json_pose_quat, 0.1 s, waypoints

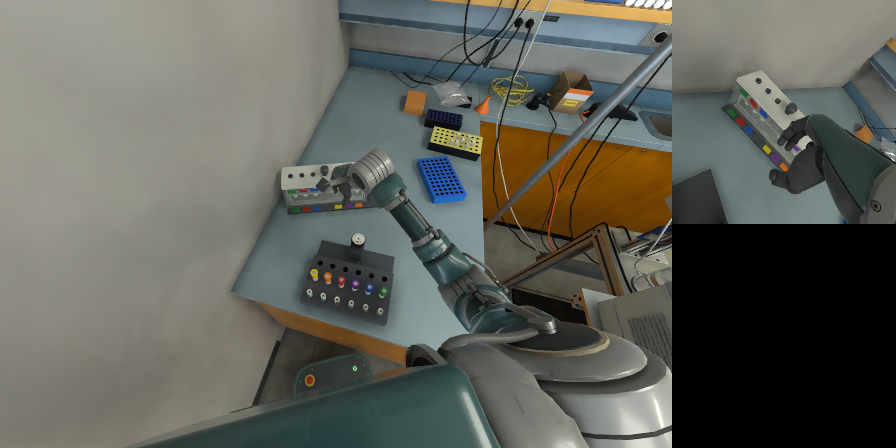R 557 -133 171, 0 3 -100, 99 14 0, 36, tips 15 21 125, 24 72 125, 6 73 126, -10 41 66, -22 39 60. Base. Head -13 58. Camera 121 -19 737, 52 -11 -85, -22 -98 0
{"arm": {"position": [0.557, -0.133, 0.171], "rotation": [0.011, -0.654, -0.756, -0.011], "gripper": 0.036, "thumb": [0.015, 0.021, 0.125], "index": [0.024, 0.072, 0.125], "middle": [0.006, 0.073, 0.126], "ring": [-0.010, 0.041, 0.066], "little": [-0.022, 0.039, 0.060]}, "base": [0.000, 0.000, 0.000], "head": [-0.221, 1.012]}

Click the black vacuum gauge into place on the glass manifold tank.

{"arm": {"position": [0.511, -0.140, 0.161], "rotation": [-0.004, -0.756, -0.655, -0.014], "gripper": 0.037, "index": [0.024, 0.073, 0.125], "ring": [-0.010, 0.041, 0.065], "little": [-0.021, 0.038, 0.059]}, "head": [-0.234, 1.008]}
